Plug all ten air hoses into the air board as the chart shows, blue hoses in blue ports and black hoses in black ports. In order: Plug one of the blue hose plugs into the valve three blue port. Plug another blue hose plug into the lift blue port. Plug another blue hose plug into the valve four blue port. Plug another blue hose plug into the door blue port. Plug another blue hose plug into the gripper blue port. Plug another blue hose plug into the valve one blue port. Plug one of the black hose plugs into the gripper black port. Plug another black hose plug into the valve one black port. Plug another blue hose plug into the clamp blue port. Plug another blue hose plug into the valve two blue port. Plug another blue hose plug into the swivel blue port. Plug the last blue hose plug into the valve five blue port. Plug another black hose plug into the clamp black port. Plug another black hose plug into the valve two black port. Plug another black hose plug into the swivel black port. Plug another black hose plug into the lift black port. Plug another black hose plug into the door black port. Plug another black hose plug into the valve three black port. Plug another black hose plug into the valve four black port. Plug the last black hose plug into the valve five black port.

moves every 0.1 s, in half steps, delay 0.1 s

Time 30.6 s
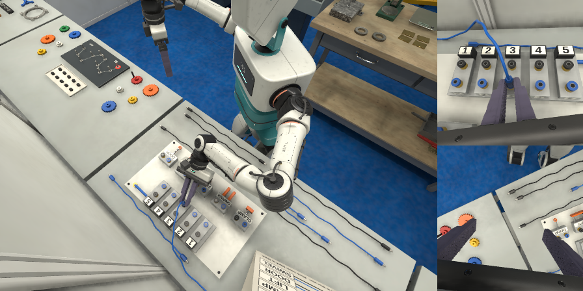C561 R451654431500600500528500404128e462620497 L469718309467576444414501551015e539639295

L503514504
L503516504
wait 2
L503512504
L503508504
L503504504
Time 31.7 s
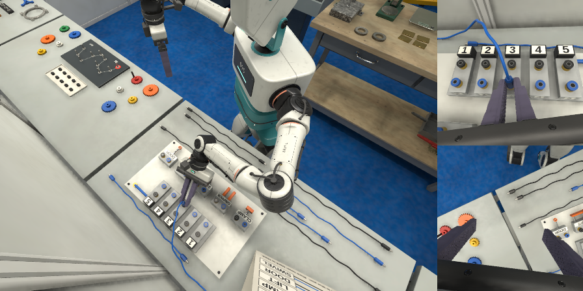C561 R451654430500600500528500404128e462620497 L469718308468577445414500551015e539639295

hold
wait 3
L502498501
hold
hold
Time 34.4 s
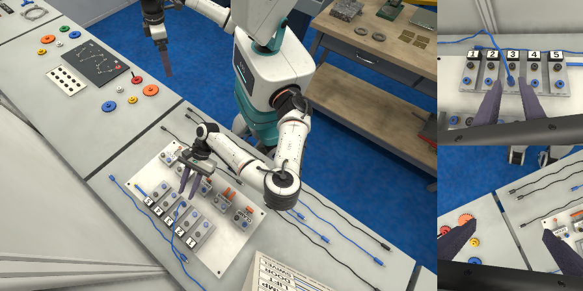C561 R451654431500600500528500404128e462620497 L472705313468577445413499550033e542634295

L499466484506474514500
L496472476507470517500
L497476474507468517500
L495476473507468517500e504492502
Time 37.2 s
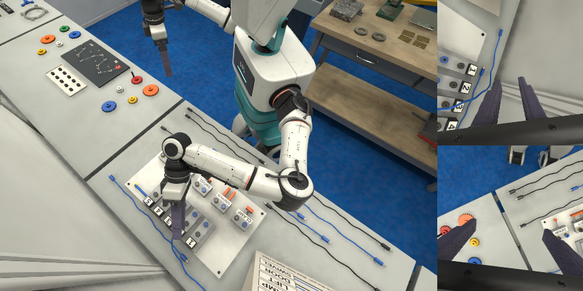C561 R451654431500600500528500404128e462620497 L474675274496573432494432427033e546632294

L509502471499470520500
L511502472499468520500
L511500472497468521500
L511502472497470521500
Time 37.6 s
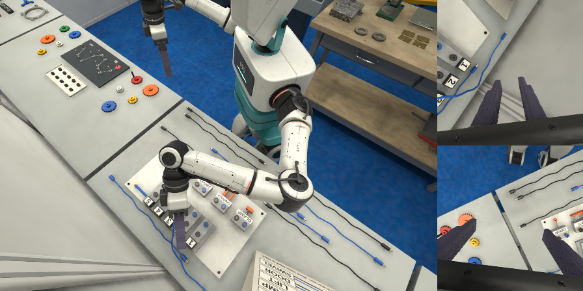C561 R451654431500600500528500404128e462620497 L477675267502573432526434430033e547634294

L510504474498470519500
L510506476498470519500
L510506476497470521500e503500499
L512508475497470521500
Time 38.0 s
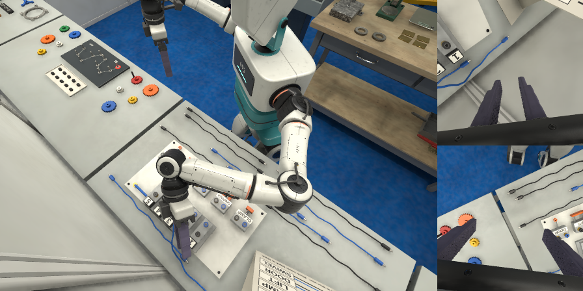C561 R451654431500600500528500404128e462620497 L479676262507572431548437439033e547635293

L514508476495470520500
L514508476495470520500
L514508476497470521500
L515512474497468521500
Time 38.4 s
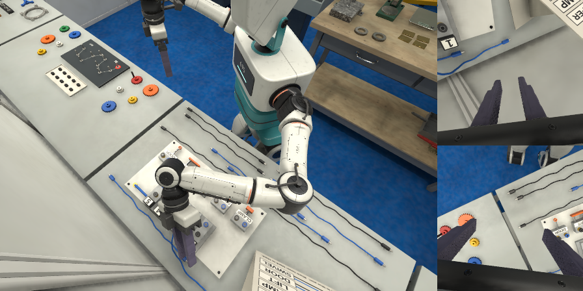C561 R451654431500600500528500404128e462619497 L482678257512572431571445455033e548636293

L518514473495468520500
L517514475493470519500
L516514477493472519500
L515514478493470519500
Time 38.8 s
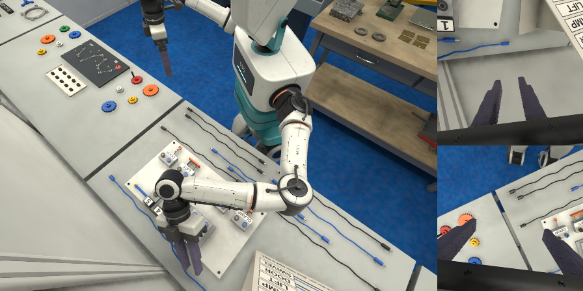C561 R451654431500600500528500404128e462619497 L486681251517571432587456476033e548638292

L517514479492470521500
L515514478492470521500
L518516477493470519500
L517516479493470519500
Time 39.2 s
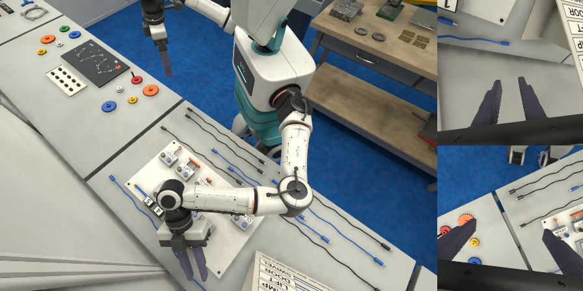C561 R451654431500600500528500404128e462619497 L489684246522571433595470500033e549640292

L518516477492470521500
L518516477490470520500
L519520478491470518500
L519520480492472516500
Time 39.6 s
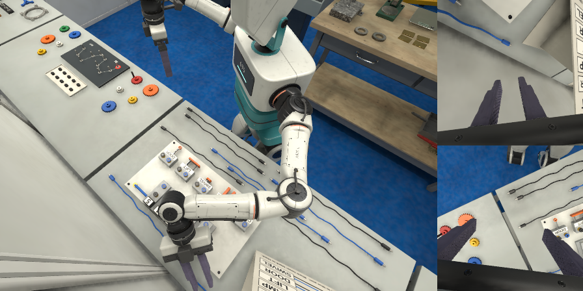C561 R451654431500600500528500404128e462619497 L493688241527570434596485524033e549642292

L516514481492476516500
L510508489495486511500
hold
hold
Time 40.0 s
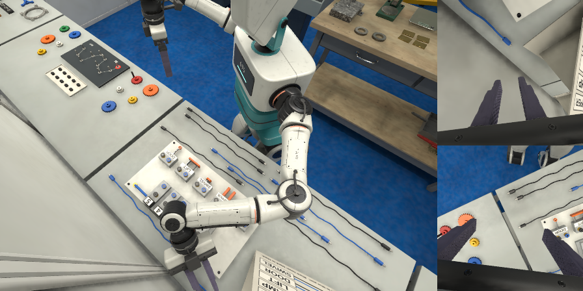C561 R451654431500600500528500404128e462619497 L497691237531570436591498541033e550644291

hold
L504504497499496502500
L504506495498492504500
L502504496498494504500
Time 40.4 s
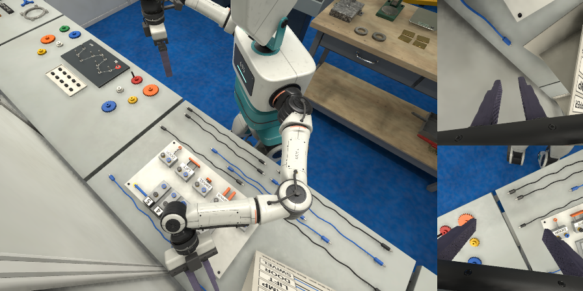C561 R451654431500600500528500404128e462619497 L497692237531570436590499543033e550644291

hold
hold
hold
L504508497500498500500
L505516494500494500500
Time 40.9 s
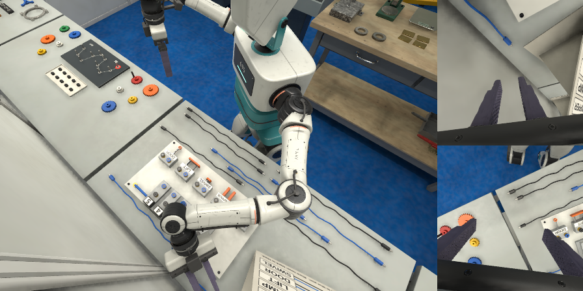C561 R451654431500600500528500404128e462619497 L497692237532570436590500544033e550644291

L508530488500490500500e488502503
L509544482500486500500
L510556478500482500500
L515566478500482500500
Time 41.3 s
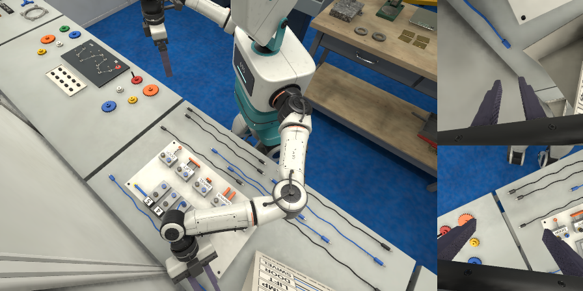C561 R451654431500600500528500404128e462620497 L499698234536570439586500551033e547646292

L510570480502482501500
L504568482502484501500
L504560487500490500500
L507552490500494500500
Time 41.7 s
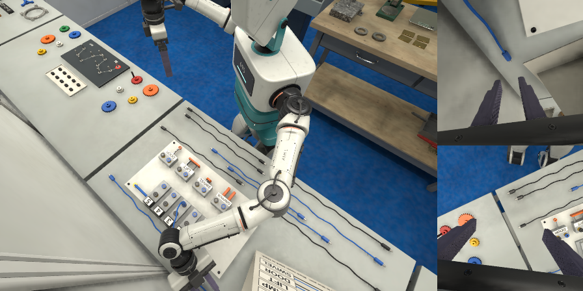C561 R451654431500600500529500404128e462620497 L501715229545570446577499563033e538653295

L506540492
L502530496
L501520498
L501512498
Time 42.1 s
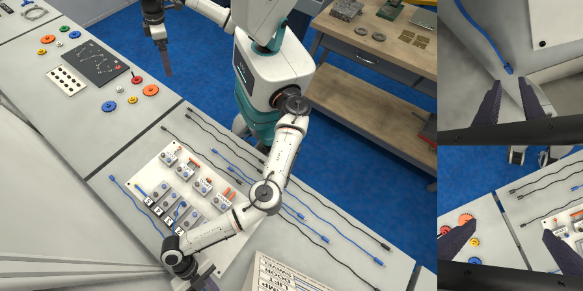C561 R451654431500600500529500404128e462620497 L502723228546570446576499565033e536657296

hold
hold
hold
L503504499
L505510498
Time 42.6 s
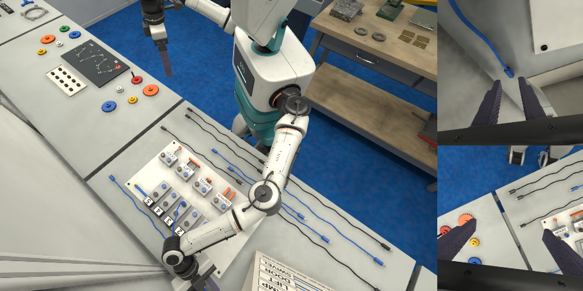C561 R451654431500600500528500404128e462620497 L502724228546571446576499565033e536657296

L505516498497500501500
L504520495
L504520495
L501514498
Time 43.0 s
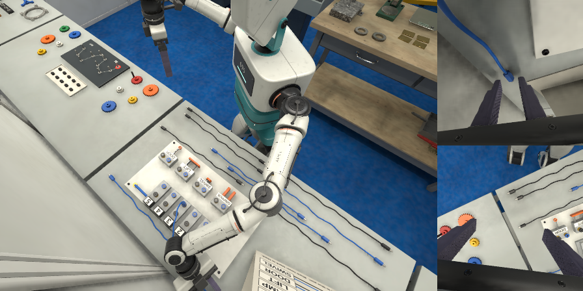C561 R451654431500600500528500404128e462620497 L503728227546570445576501565033e537658296

L500510500
L500506500
hold
hold
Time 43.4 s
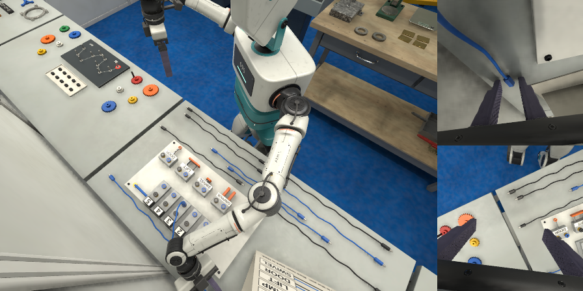C561 R451654431500600500528500404128e462620497 L504730227546570445576501565033e536659296

L500500500500502500468
hold
hold
hold
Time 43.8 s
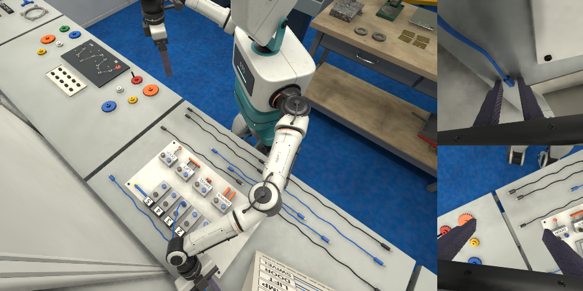C561 R451654431500600500528500404128e462620497 L504730227545570445577501564018e537659296

hold
hold
hold
hold
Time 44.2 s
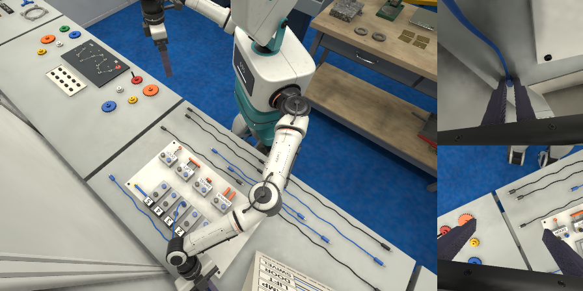C561 R451654431500600500528500404128e462620497 L504730227545570445577501564015e537659296

hold
L499492502
L497482505
L497466512501502498500
L496452518504508497500
L494446522508516493500
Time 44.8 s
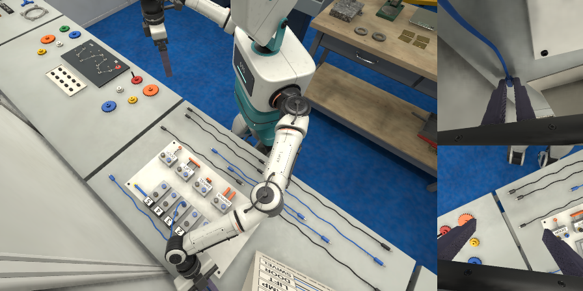C561 R451654431500600500528500404128e462620497 L503726228545570445577500564015e538657295

L494446522512522490500
L494448522512528488500
L493450523513530486500
L491452527513530486500
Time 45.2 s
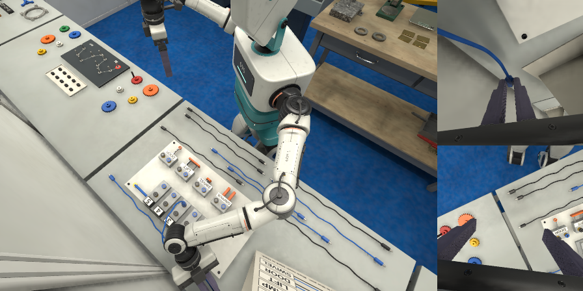C561 R451654431500600500528500404128e462620497 L502714233540571443587491549015e545651292

L489452528511532486500e521474494
Re500500500 L489452528511532486500
L489454528511532486500e517480497
L491454527512532484500
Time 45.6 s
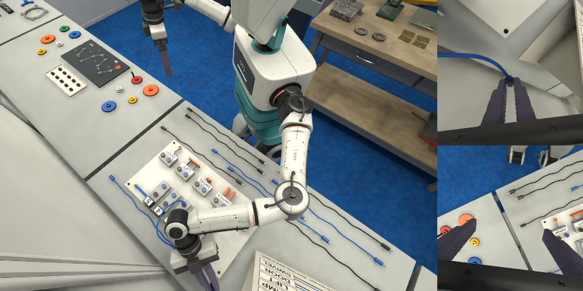C561 R451654431500600500528500404128e462619497 L499703239533573440594478525015e550647291

L491450531511532486500
L496456536510532485500
L494462539510534485500
L492466540509534482500
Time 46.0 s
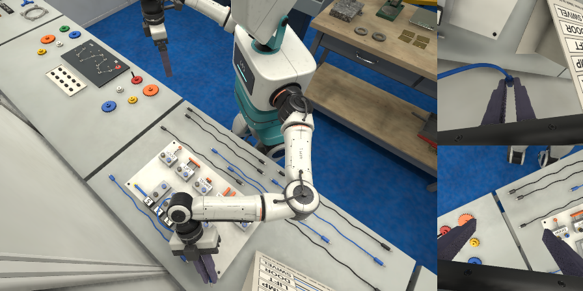C561 R451654431500600500528500404128e462619498 L498693246526574439594465498015e554643290

L489466537508532484500
L488470539508532484500
L492472543508532484500
L494474544506532483500
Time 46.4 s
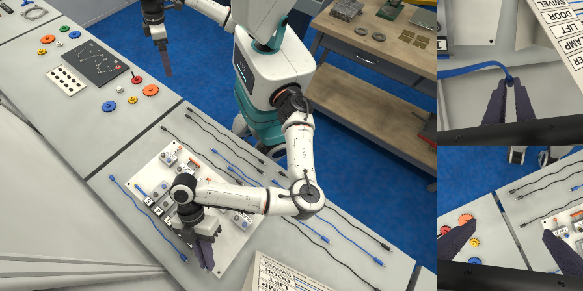C561 R451654431500600500528500404128e462619498 L495685255520575437585455472015e556641290

L495474542506532483500
L493474541506532483500
L492474540506532483500e498482504
L491478542504532482500
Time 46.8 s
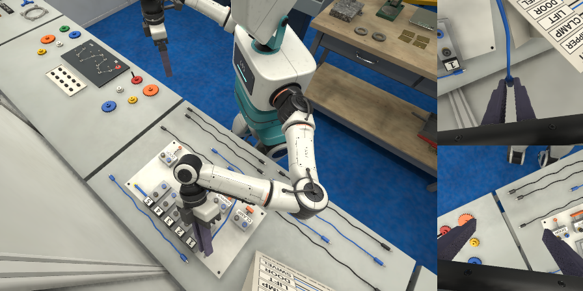C561 R451654431500600500528500404128e462619497 L494679264513576436569447450015e557639290

L492482545504532482500e497476507
L491484547504532482500
L488484548504532482500e489474508
L486488547502532481500
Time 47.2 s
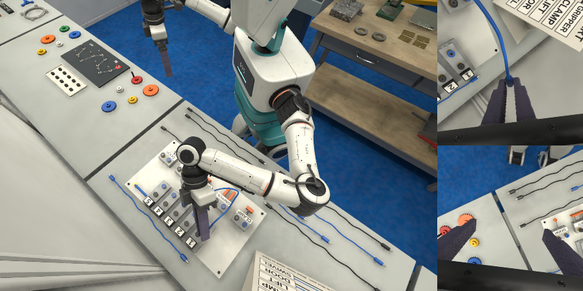C561 R451654431500600500529500404128e462620497 L491674275507577436543440432015e555632292

L487490545502532483500e488472507
L488492543502530483500e491468509
L490496544502530481500e489468513
L490500544502532481500e491466514
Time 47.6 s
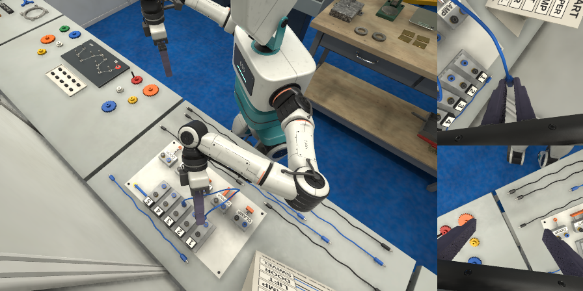C561 R451654431500600500528500404128e462619497 L489672284502576436520437425015e553628294

L490498544500532482500e492460516
L490498544500532482500
L490500544501532480500
L487504545501532480500
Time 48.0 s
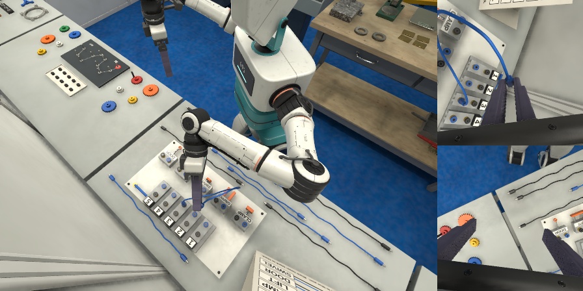C561 R451654431500600500528500404128e462620497 L486672295497577436488436424015e550620297

L487508545498532481500e478482514
L488510543498532481500e481468522
L488508543498532481500
L488512543496532480500
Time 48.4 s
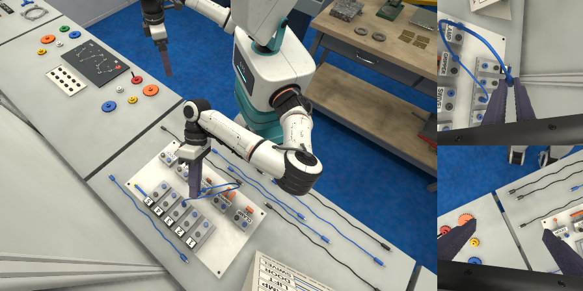C561 R451654431500600500528500404128e462619497 L483674305492576436460439432015e545614301

L487516540496530480500
L488516539496530480500e475486519
L491516538496530480500
L491518538496530480500
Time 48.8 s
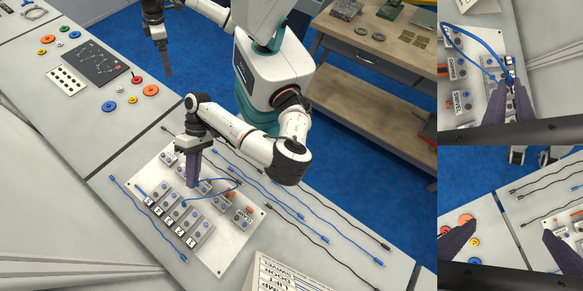C561 R451654431500600500528500404128e462620497 L481677313489576436439444444015e540612304

L490524535496530480500
L489528537494532479500
L487528536494532479500
L485530535494530481500
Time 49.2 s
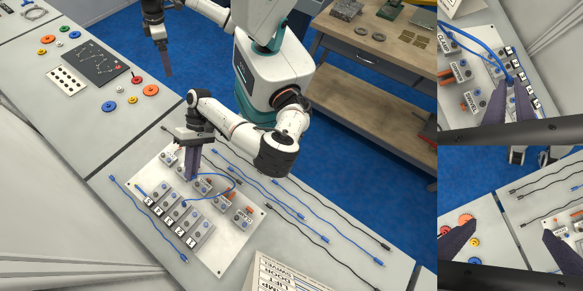C561 R451654431500600500529500404128e462620497 L479682321485575436420453463015e533612308

L485534535494530479500
L486536533493530479500
L485538531492530480500
L486540529492530480500
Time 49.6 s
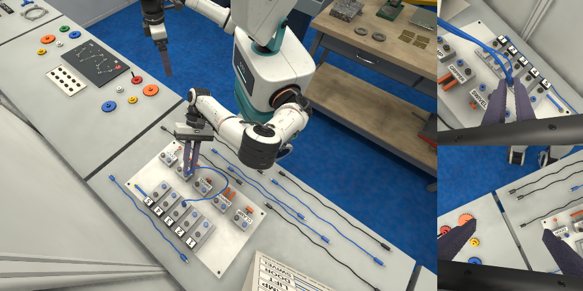C561 R451654431500600500528500404128e462620497 L475689329482574435407465486015e525613314

L487540527493530479500
L487538523493530479500e468508525
L486540520492528480500
L483544521492528480500
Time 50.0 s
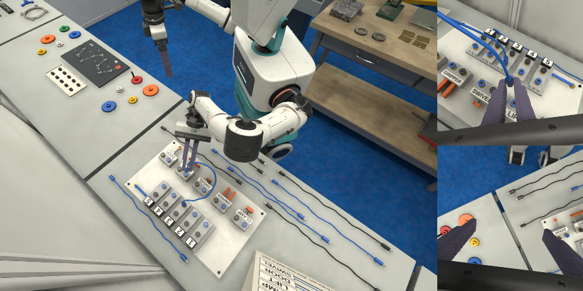C561 R451654431500600500529500404128e462619497 L472698335479573435402481510015e516615319

L485548522490528480500
L487546518493524483500e469532518
L492542512494518488500
L496526503496510494500
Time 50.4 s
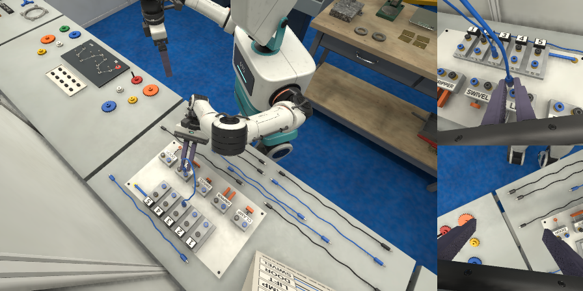C561 R451654431500600500528500404128e462619497 L469709340476571434405498532015e507622325

L500508500
hold
L500500500
hold
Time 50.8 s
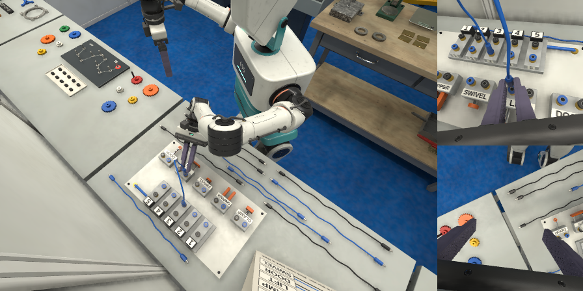C561 R451654431500600500528500404128e462619497 L469711340476571434406500535015e507623325

hold
hold
L499506502
L499512502
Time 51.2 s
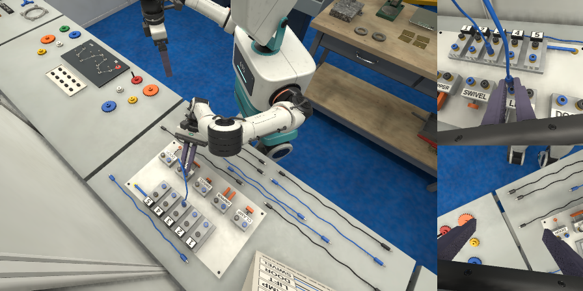C561 R451654431500600500528500404128e462619497 L469712340476571434406500535015e507623326

hold
hold
hold
hold
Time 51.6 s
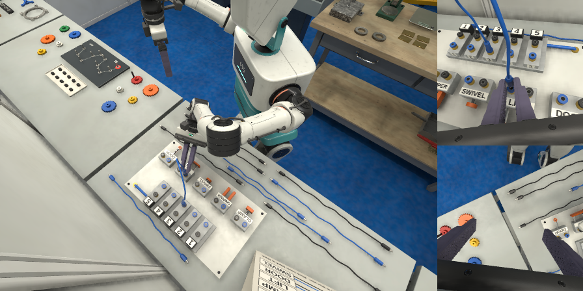C561 R451654431500600500528500404128e462619497 L468713340476571434406500535015e506624326

hold
L500502500
L501504503
L501506503
L499504502
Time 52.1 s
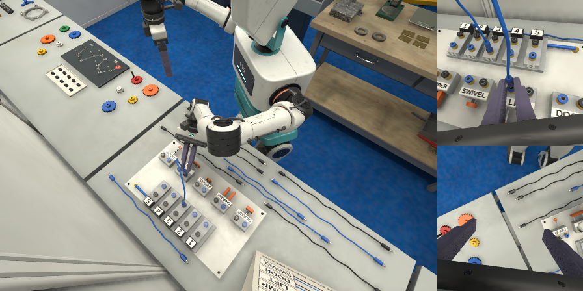C561 R451654431500600500528500404128e462619497 L469713340476571434406500535015e506624326

L499504502
L499506502
L500506500
L500504500
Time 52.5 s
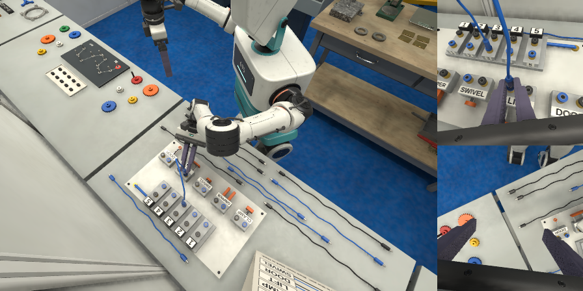C561 R451654431500600500528500404128e462619497 L468715341476571434406500534015e505625327

L500504500
L500506500
L499506502
L499506502
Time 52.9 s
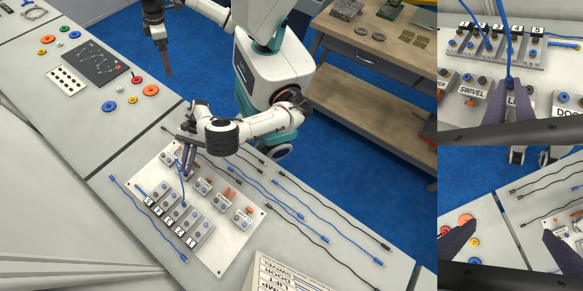C561 R451654431500600500528500404128e462619497 L469716341476571434406500534015e505626327

L499506502
L499506502503502499500
L501506503
hold
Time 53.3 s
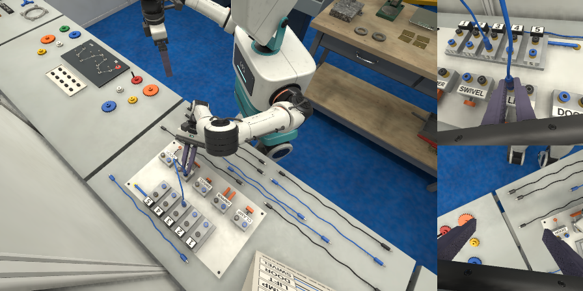C561 R451654431500600500529500404128e462619497 L469716341476571434406500535015e505626327

hold
hold
L501506503
L501508503
L501510503
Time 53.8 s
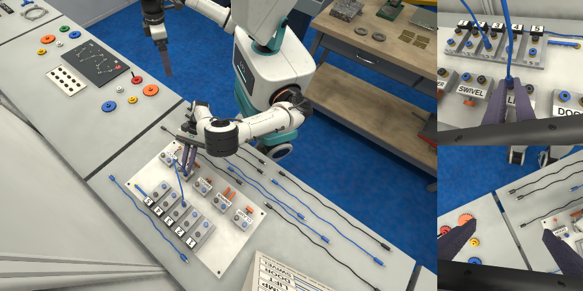C561 R451654431500600500528500404128e462619497 L469717341475571434406500535015e505626327

L501510503
L501512503
L499514502
L499516502
